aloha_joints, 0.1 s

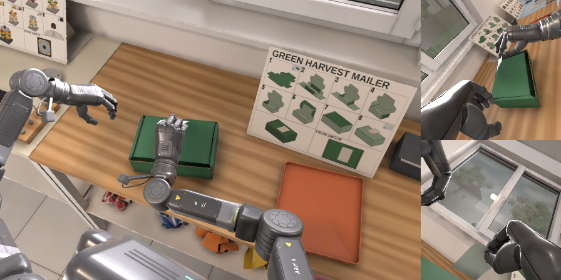R joints 59 -5 -87 78 -44 -78 94, 571 159 945, 88 7 -47, 47 4 88, 0, tips 14 41 123, 20 51 126, 4 52 124, -12 45 120, -27 49 109. L joints 62 56 -42 74 99 -76 -48, 554 359 948, 6 -9 -99, -56 82 -11, 36, tips 15 -22 124, 21 -72 125, 4 -72 126, -12 -72 122, -27 -75 109. Torso joints 269. Base. Camera 21 -95 1728, 55 14 -83, 20 -98 -3
[1.090, 0.979, -0.726, 1.289, 1.721, -1.321, -0.832, 0.37, 0.015, -0.022, 0.124, 0.021, -0.072, 0.125, 0.004, -0.072, 0.126, -0.012, -0.072, 0.122, -0.027, -0.075, 0.109, 1.033, -0.091, -1.522, 1.358, -0.770, -1.368, 1.633, 0.00, 0.014, 0.041, 0.123, 0.020, 0.051, 0.126, 0.004, 0.052, 0.124, -0.012, 0.045, 0.120, -0.027, 0.049, 0.109, 0.269, 0.000, 0.000, 0.000]

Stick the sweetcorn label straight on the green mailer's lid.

[1.111, 0.943, -0.740, 1.252, 1.704, -1.330, -0.846, 0.37, 0.015, -0.021, 0.124, 0.021, -0.072, 0.125, 0.004, -0.073, 0.126, -0.012, -0.072, 0.122, -0.027, -0.075, 0.109, 1.029, -0.097, -1.524, 1.340, -0.776, -1.365, 1.643, 0.00, 0.017, 0.057, 0.116, 0.019, 0.038, 0.121, 0.004, 0.047, 0.122, -0.012, 0.045, 0.120, -0.028, 0.050, 0.109, 0.269, 0.000, 0.000, 0.000]
